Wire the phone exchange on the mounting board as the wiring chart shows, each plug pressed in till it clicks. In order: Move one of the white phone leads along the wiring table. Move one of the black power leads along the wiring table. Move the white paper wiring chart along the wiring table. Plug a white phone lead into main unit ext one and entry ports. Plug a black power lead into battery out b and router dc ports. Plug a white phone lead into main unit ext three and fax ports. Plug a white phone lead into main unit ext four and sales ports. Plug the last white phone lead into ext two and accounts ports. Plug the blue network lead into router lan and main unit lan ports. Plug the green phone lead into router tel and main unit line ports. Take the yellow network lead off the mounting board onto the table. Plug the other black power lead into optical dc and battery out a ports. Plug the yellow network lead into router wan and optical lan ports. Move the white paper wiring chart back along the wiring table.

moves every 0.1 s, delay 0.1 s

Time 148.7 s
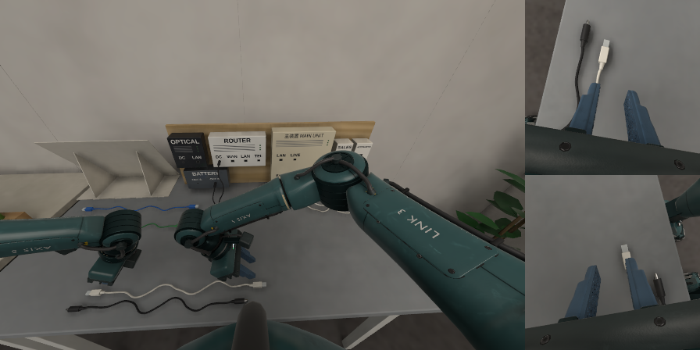C537 R493623308554584500502499400030e535547310 L401620306446584498499501600030e374540268

B494510500
B497505500
hold
hold
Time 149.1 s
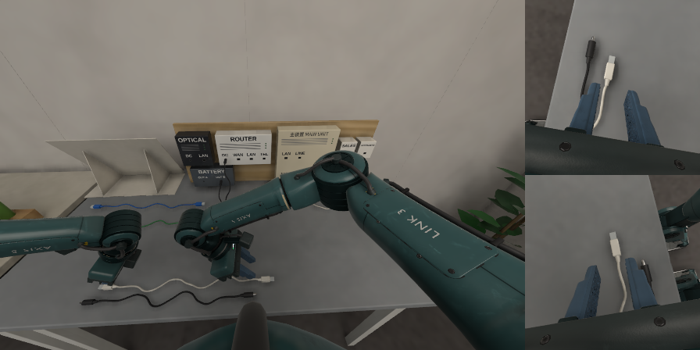C537 R493623308554584500502499400030e535547310 L401620306446584498499501600030e374540268

hold
hold
R501501500 L499501500
R504507499 L495507498
R508514498 L491514496500499500500
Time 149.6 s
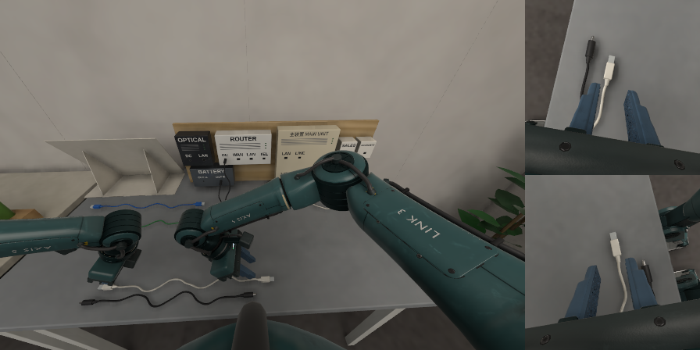C537 R493623308554584500502499400030e535547310 L400620306446584498499501600030e374540268

R511520498 L488520496e497511492
R513522498 L486522498500499500500e497513493
R513521499 L486520498e498511494
R511517500 L489517499
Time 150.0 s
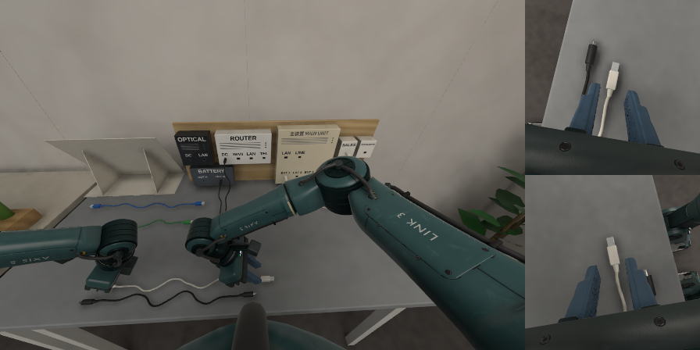C537 R497631307554584500502499400030e537550310 L395628304446584497498502600030e373543266

R509513501 L492514499
R507510501 L495511499
R503505501 L498506499
hold
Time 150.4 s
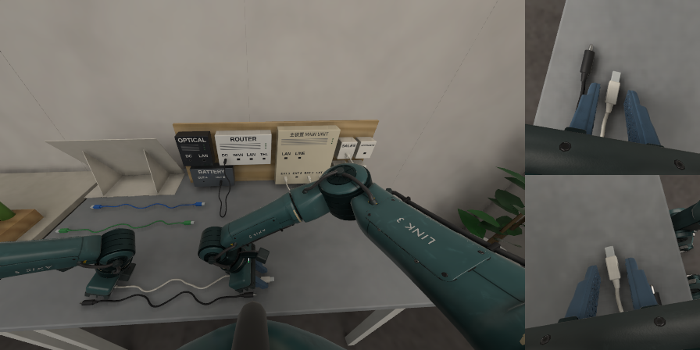C537 R501638307554584500502498400030e540554310 L391635304446584497498502600030e373546265

R500500500
hold
R500500500500500500469 L500500500500500500470
hold
hold
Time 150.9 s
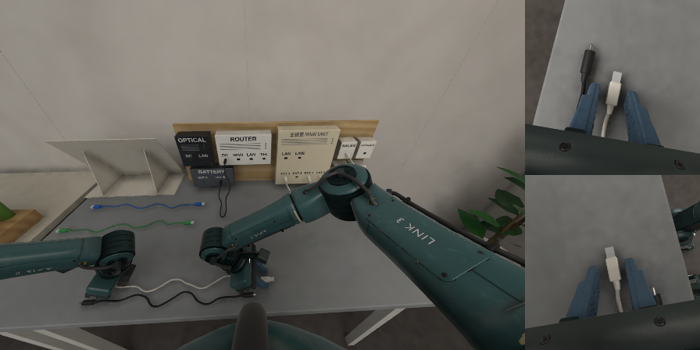C537 R502638307554584500502499400024e540554310 L391635304446584497498502600026e373547265

hold
hold
hold
R500498500 L500498500
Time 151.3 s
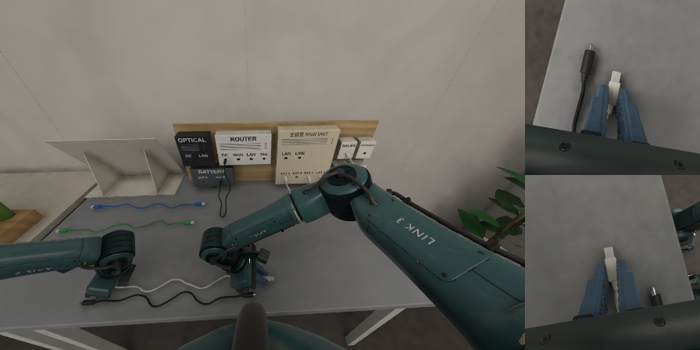C537 R502638307554584500502499400011e540554310 L391635304446584497498502600012e373547265

R500489499 L499488500
R500477499500499500500 L499475500500502500500
R500465499500495500500 L501463501500505500500
R501458500500491500500 L504457503500509500500
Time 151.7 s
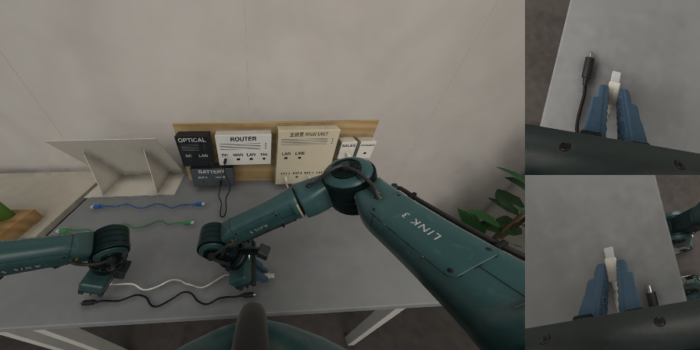C537 R502631307553585501504499400011e541551311 L391628304446584499500502600012e371545262

R507459505500487500500 L514463508500513500500
R514466511499484499500 L527474514500516500500
R523475518499483499500 L539487520500518501500e513492531
R530482523500483499500 L547496523500518501500e520493543
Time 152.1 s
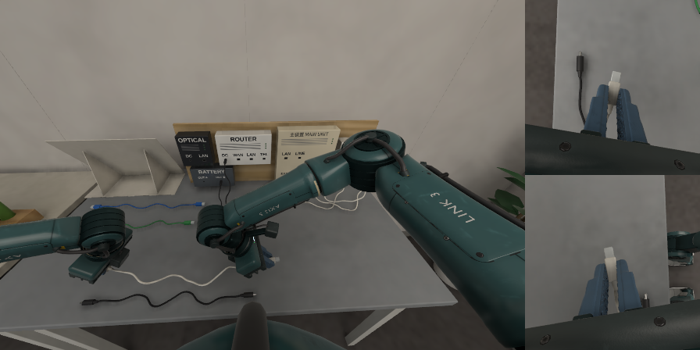C537 R506615310552585512525498403011e546538312 L400614309447584510521501598012e370541260

R533486524500483500500 L550500524500517500500e524497544
R534487523500483500500 L551501524500517499500e528499542
R534488523500483499500 L549500524500517499500
R535488524500483499500 L549500524500517500500
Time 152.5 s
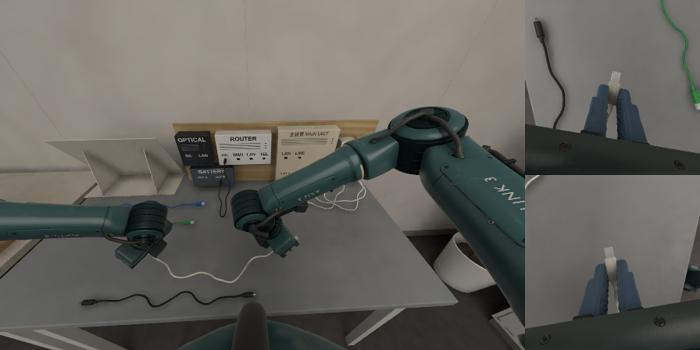C537 R521608319547584525549498413011e562529312 L422613319451584524546501589012e381539279

R535487523500483500500 L549500524500517500500
R535487523500483500500 L549500524500517499500
R535487523500483499500 L548500523500517499500
R534488523500483499500 L547500523500517500500
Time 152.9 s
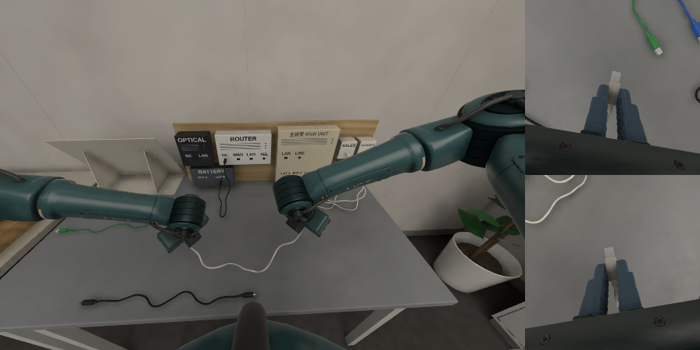C537 R536603329540584537570498429011e582523306 L444613329459584535567502574012e395539293

R534488523500483500500 L548499524501517500500
R533487522500483500500 L548498524501517499500
R533487522500483500500 L549498524500518499500
R533487522500483499500 L550499524500518499500
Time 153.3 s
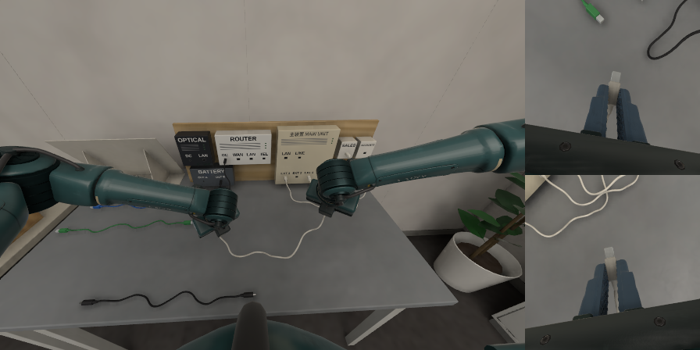C537 R551597339529584545586498449011e601520295 L466613339470584545584501555012e410540302

R533488522500483500500 L551499522500517500500
R534488522501483500500e533512467 L551499521500517500500
R534488522500483500500e528513469 L550499521500517499500
R533487522500483499500 L549500522501517499500e533501506
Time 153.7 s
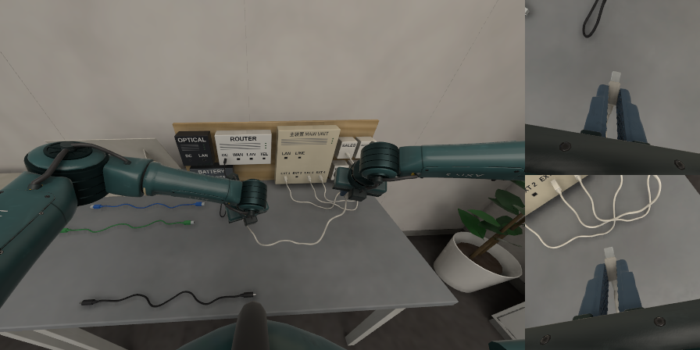C537 R566592348516584551596498473011e617522281 L489612349482584550595502531012e426540307

R531486522501484499500 L546500521501516500500
R529488520500485500500 L543500519501515500500
R523491516500488500500 L535501516500513499500
R516493512501491499500 L525501512500509499500
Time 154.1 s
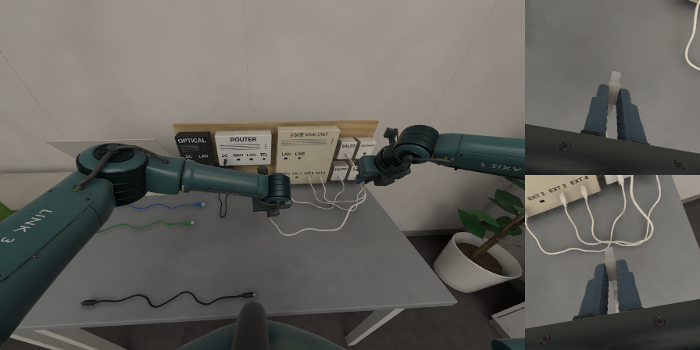C537 R580587357504584554600498496011e624526271 L509613357494584554600502508012e441542309

R509496507500495499500 L513500507500505499500
R503499502500498500500
hold
hold
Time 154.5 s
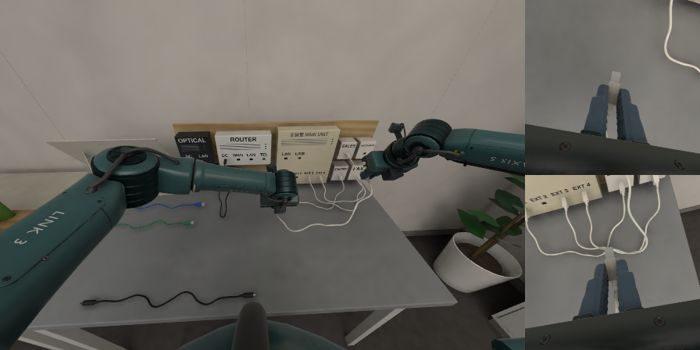C537 R583586360501584554600498503011e625527269 L514613359499584554600501501012e445543309

R500500500
L500500500
B502498500
B507493500
B514486500
L501501501500500501500 B521479499
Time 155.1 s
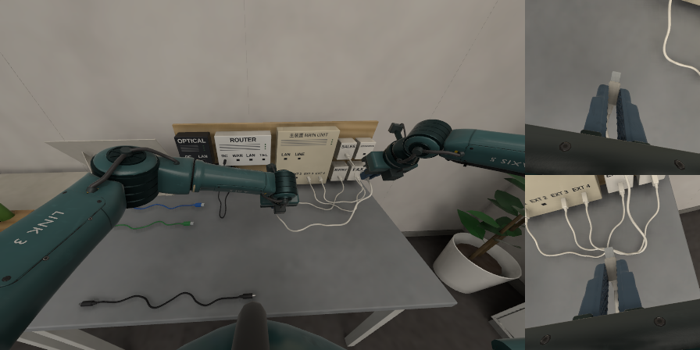C537 R584585360501584555600497503011e626527270 L514613359499584554600500501012e446543309

B526474499
B530470500
B532468500
B533467499
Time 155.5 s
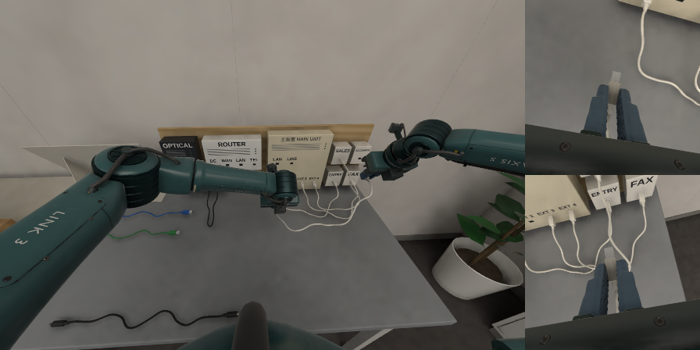C537 R583586360501584554600497503011e625527269 L514613359498584554600501501012e446543309

B531469499
B528471500
B523476500
B518483499
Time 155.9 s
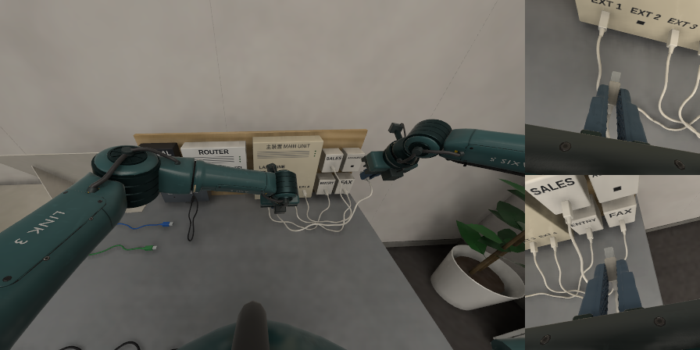C537 R583586359501584554600498503011e625527269 L514613359498584554600501501012e445543308

B511490499
hold
hold
hold
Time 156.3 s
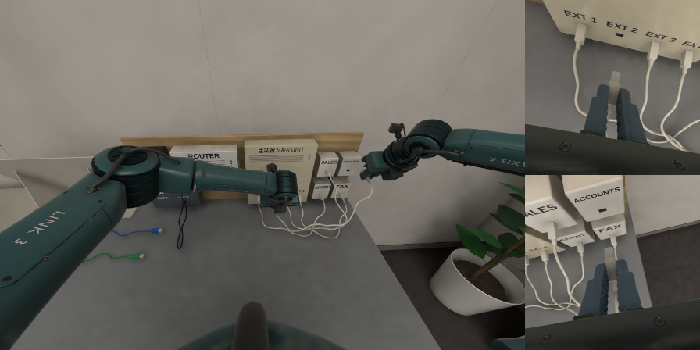C537 R583586359501584554600498503011e625527269 L514613359498584554600501501012e445543308

hold
hold
hold
hold
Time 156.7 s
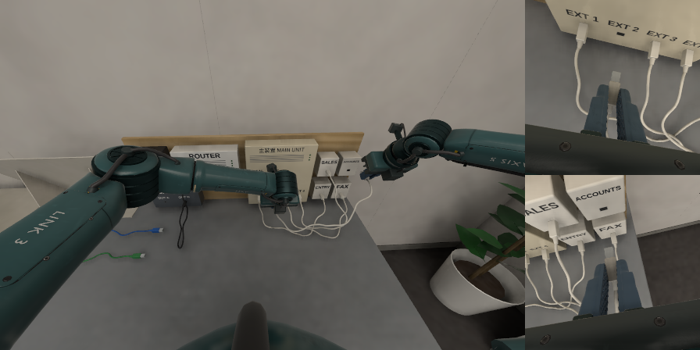C537 R583586360501584554600497503011e625527269 L514613359498584554600501501012e446543309

hold
R500509506 L499510506
R499518513 L498519512
R499522520500499500500 L499522517
R500520522 L500519520
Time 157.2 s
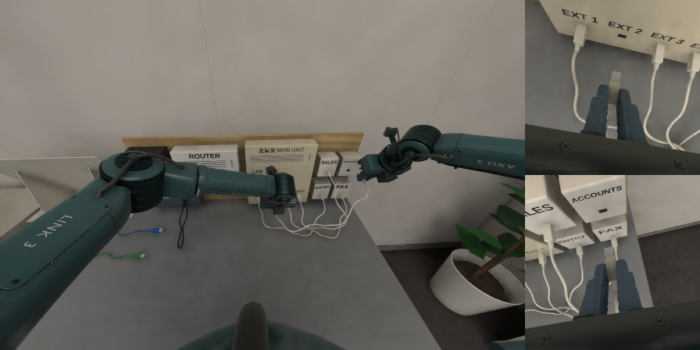C537 R583591363501584554600497503011e624527272 L513618363498584554600501502012e447546308

R500512521 L500513520
R499505519500500500500 L500507518
R499502515 L499503515
R500501511 L499500511
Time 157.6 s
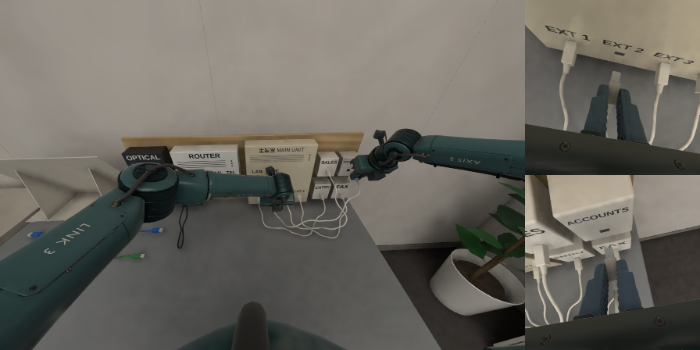C537 R583596372500584554600498504011e619528280 L513624371498584554600501502012e451551308

R500500506 L499500505
L500500501
hold
hold
hold
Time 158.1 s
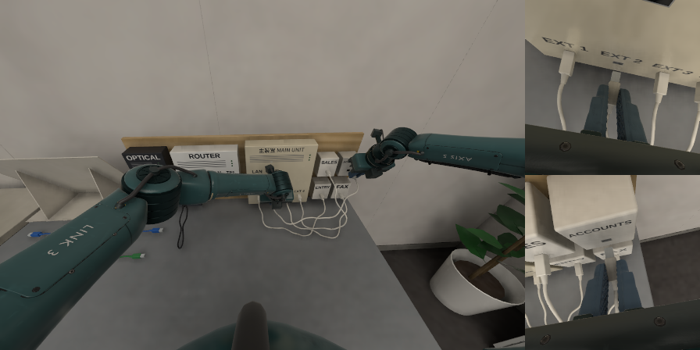C537 R583596375500584554600498504011e618528282 L513624373498584554600501501012e452552307

hold
R500500499 L499500500
hold
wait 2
R499500503 L500499503
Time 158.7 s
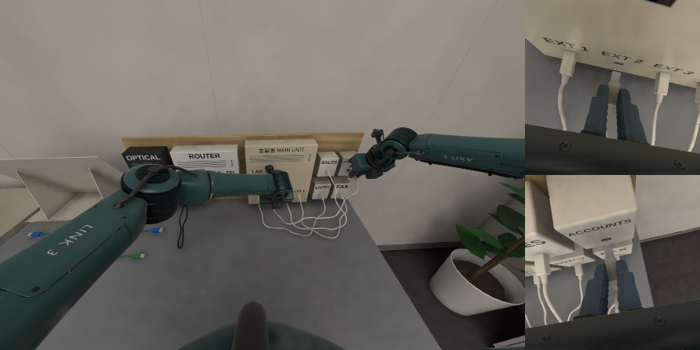C537 R583596374500584554600498504011e618528282 L513624373498584554600501501012e452552307

R499500506499499500500 L500499506
R499500507 L500500506
R500501506 L500501505
R500502505 L500501504
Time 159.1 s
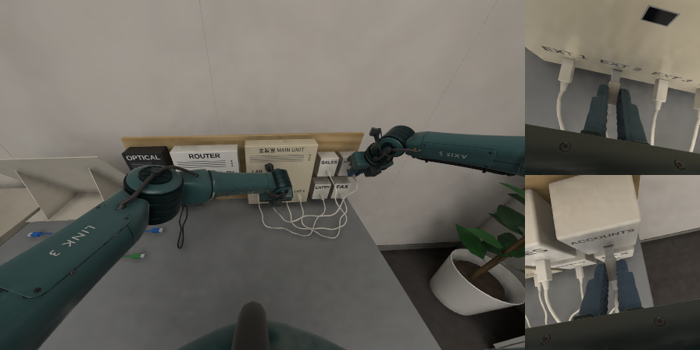C537 R583596377500585553600498504011e616528283 L513623375498584554600501501012e453552307

R500502504 L500502504
R500501503 L500501503
R500501504 L500501504
R499500507 L500501507
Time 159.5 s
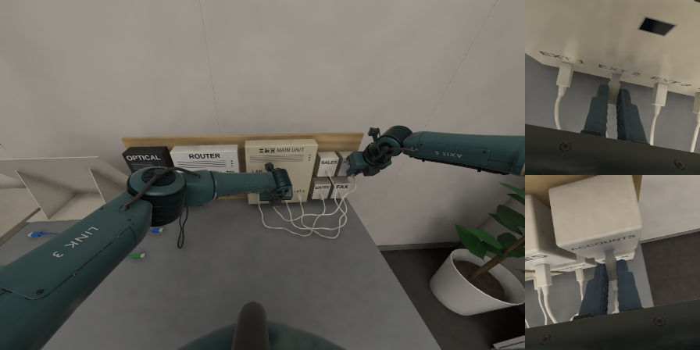C537 R583596378500585553600498504011e615529285 L513624377498584554600501501012e454553307

R499500510 L499501510
R499500511 L499500511
R500500512 L499500512501500499500
R500500510
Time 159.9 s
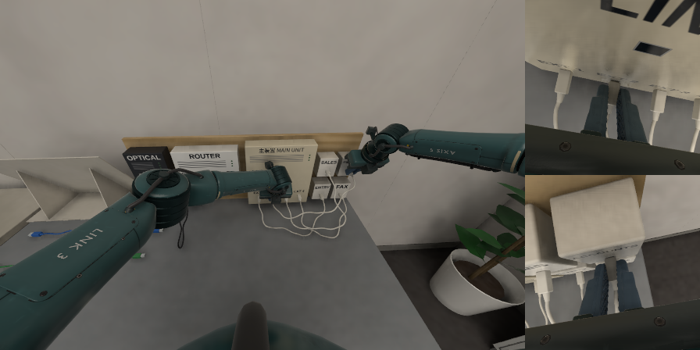C537 R583596381500585552600498504011e614529287 L513624379498585553600501501012e456554307

R500500508
R500500505 L499500504
R500500502 L499500502
L499500501
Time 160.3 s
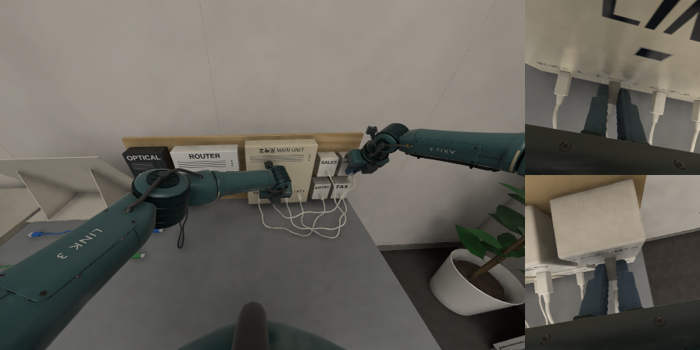C537 R583596380500585552600498504011e614529287 L513623379499585553600501501012e456554307

R500500502e499496500
hold
hold
R500500502500500500519 L499500502500499500519
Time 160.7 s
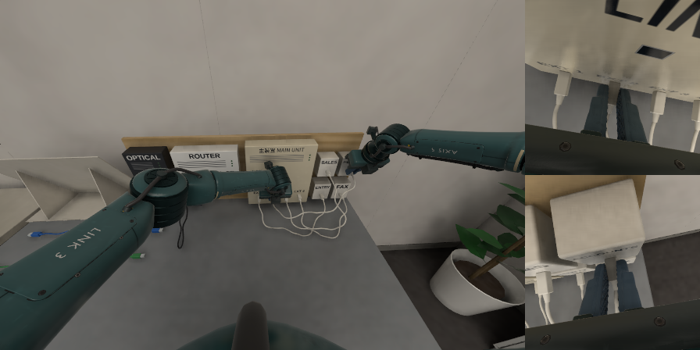C537 R583596380500585553600498504011e614528287 L513623379499584554600500501012e456553307

hold
R500500502
L501500499
R500498499 L501498498
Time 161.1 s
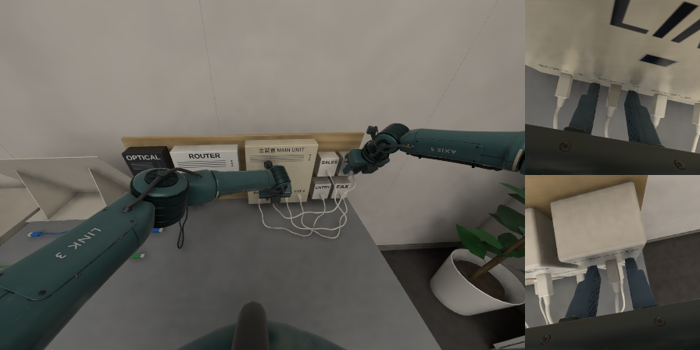C537 R583596380500585553600498504030e613528287 L513623379498584554600500502031e456553307

R501489493501501500500 L500489493
R503480485500502500500 L499478486500499500500
R506477473500507500500 L497467478500495500500
R509480463500512500500 L496461472500490500500
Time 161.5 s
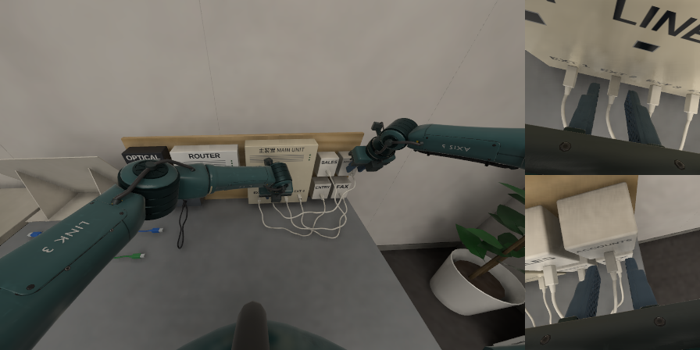C537 R584590376501585553600498502030e616526284 L512617375498584554600500504031e452549308

R510489460500515500500 L493461470500486501500
R508498463500518500500 L490462470499483501500
R499502473500519500500 L488464472499481500500
R488503482500519500500 L485467474499481500500
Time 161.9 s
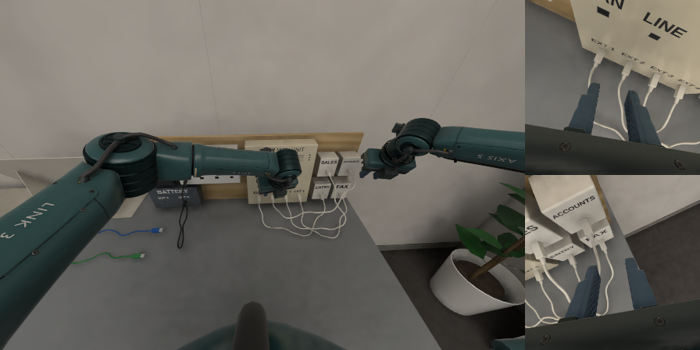C537 R586586360514584552597498478030e623525273 L508600362486584552597501525031e447537309

R478503489499519500500 L474477480499481500500
R472504494499519500500e477486528 L461488486500480500500
R467505498500518500500e471486532 L452496491500480500500
R464505498500518500500 L448500494499481501500
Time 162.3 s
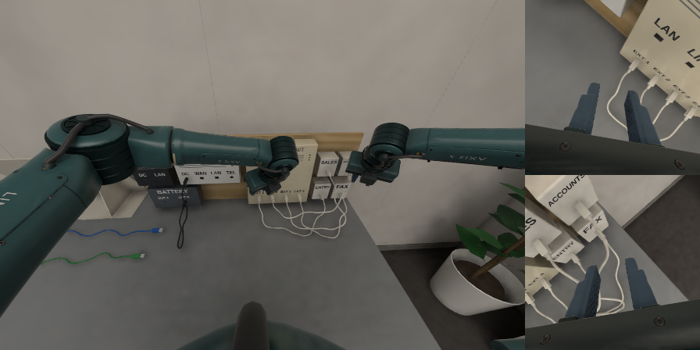C537 R576588356528584546587498451030e617522280 L495591355472584546586500552031e440530308

R463505497500519501500 L449501496499481501500
R463504496500519501500 L451501496499481500500
R461503495500519500500 L452501496499482500500
R460502496500518500500 L453501496500482501500
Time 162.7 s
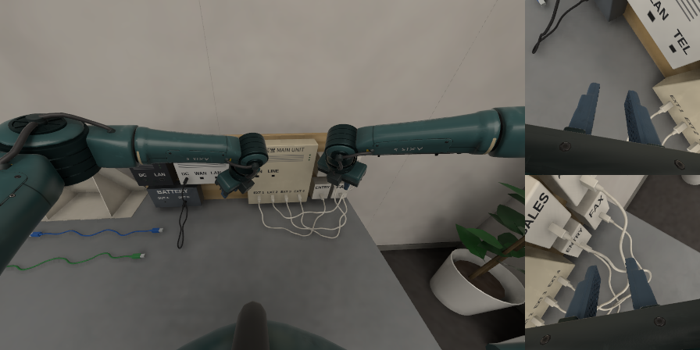C537 R559590355539584536570498428030e602519294 L472591353460585536568501574031e427530306

R459502496500518500500 L455501496500481501500
R459503495500518500500 L455501495500481500500
R457504495500518500500e451503518 L456501495500481500500
R456504495500519501500 L458501495500481500500
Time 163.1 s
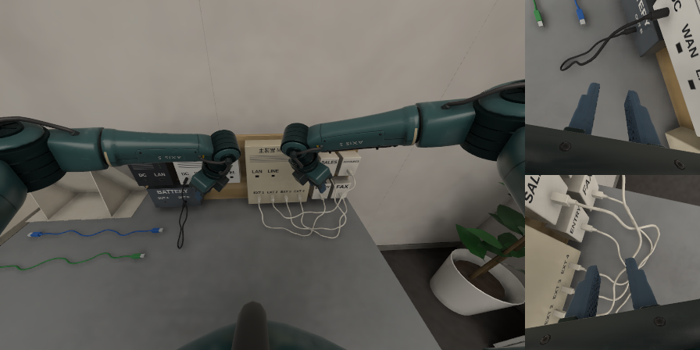C537 R541591353548584524547498412030e583519305 L452592352452584523544501590031e415530303

R455504495500519501500 L459500496499482500500
R455504496500518500500 L460500496499482501500
R455503496500517500500 L462500496500482501500
R458503496501516500500 L466501495500484500500
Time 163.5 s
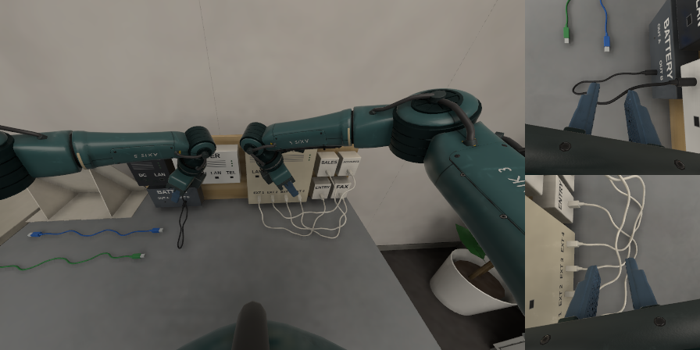C537 R521592352553584509521498402030e561523311 L434592350447584508518501598031e406531299

R466503496501513500500 L472501496500487500500
R475503496500509501500 L479500497500490500500
R487502498500505501500 L489499498
hold
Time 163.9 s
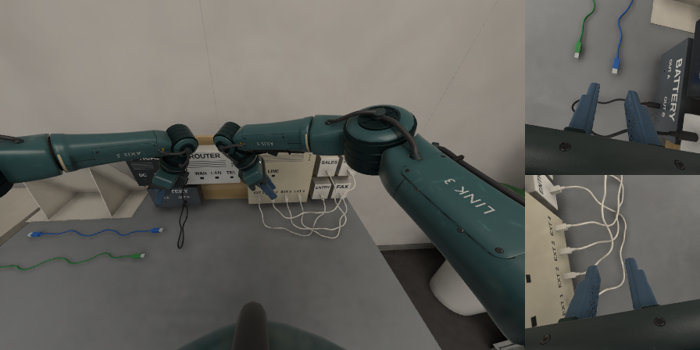C537 R508594350553585500503498400030e544529311 L422592348446584499500501600031e400532295

L500500500500500501500
hold
hold
hold
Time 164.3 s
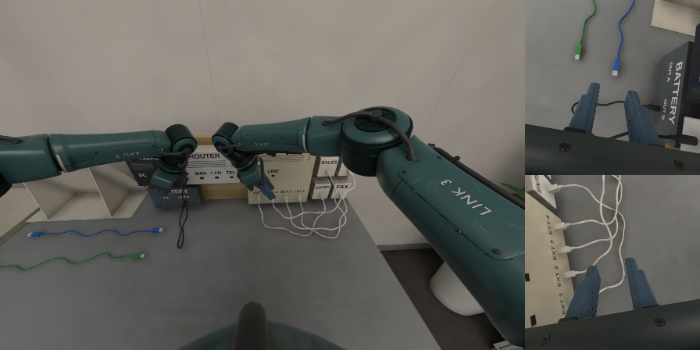C537 R507594350553585500502499400030e543529311 L422592348446584498499501600031e400532295

B500501500
B500503500
B500506500
B500509500
B500511500
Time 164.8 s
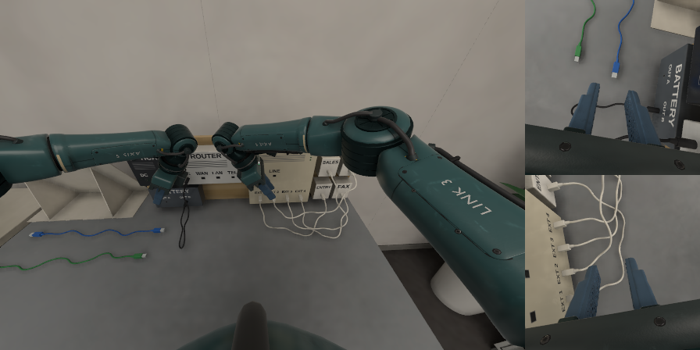C537 R507594350553585500503499400030e543529311 L422592348446584498499501600031e400532295

B500514500
B500517500
B500520500
B500522500
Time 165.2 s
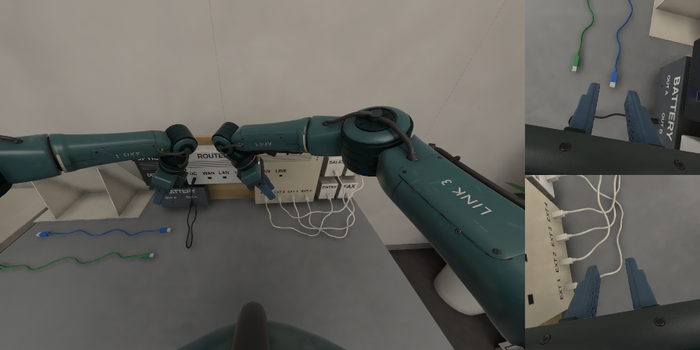C537 R508594350553585500503499400030e544529311 L422592348446584499499501600031e401532295

B500524500
B500527500
B500529500
B500531500
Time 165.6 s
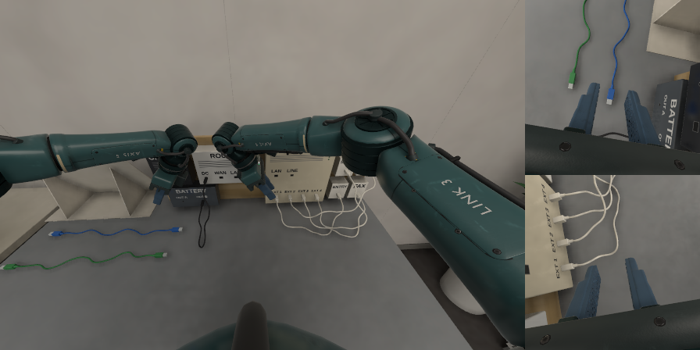C537 R507594350553585500503499400030e544529311 L422592348446584499499501600031e401532295

B500532500
B500534500
B500536500
B500536500
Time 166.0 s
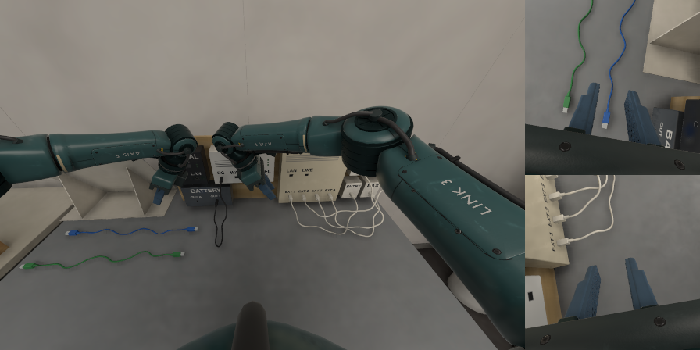C537 R507594350553585500503499400030e544529311 L422592348446584499499501600031e401532295

B500537500
B500538499
B500539499
B500539500
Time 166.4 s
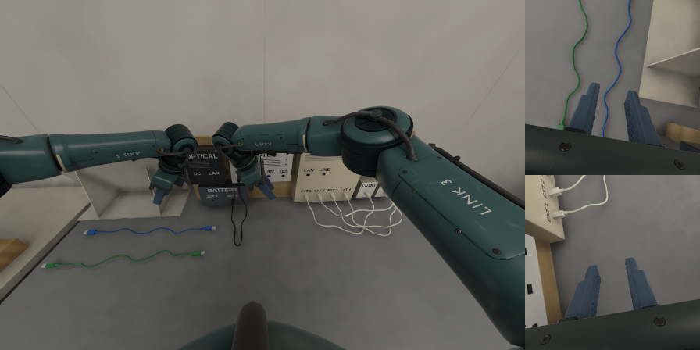C537 R508594350553585500503499400030e545529311 L422592348446584499499501600031e402532295

B500540500
B500540500
B500539500
B500538500
